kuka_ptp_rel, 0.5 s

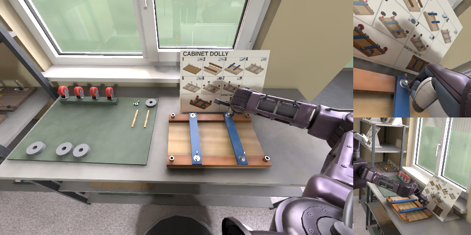R joints 66 72 -82 108 40 -76 90, 482 -381 70, 0 -1 -100, 70 -71 0, 0, tips 18 37 68, 13 48 107, 5 37 63, -8 34 56, -18 33 50. Torso joints 581. Base. Head -15 49. Camera 125 -24 559, 63 -17 -75, -26 -97 0

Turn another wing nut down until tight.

PTP_REL {A1 1.89, A2 0.97, A3 1.62, A4 1.67, A5 2.19, A6 -2.57, A7 -1.73}
SET_index({index_x 1.3, index_y -6.3, index_z -1.3})
SET_base({forward 0.2, left 0.0, turn_left 0.02})
